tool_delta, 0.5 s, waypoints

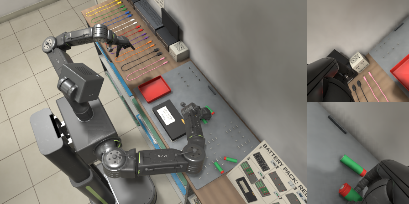R 174 1334 703, -1 100 -1, 87 1 49, 6, tips 13 27 105, 13 53 105, 5 38 53, -9 36 47, -18 35 43. L -226 1080 981, 0 100 0, -88 0 -48, 61, tips 13 11 103, 13 -89 104, 5 -37 62, -8 -34 56, -18 -33 51. Base. Camera 1370, -6 85 52, 100 7 0

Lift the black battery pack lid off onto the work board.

R499500516499500500494t501512497i502489496m500500501r500500500l500500500 L500500500500500500500t500500500i500500500m500500500r500500500l500500500 B500500500
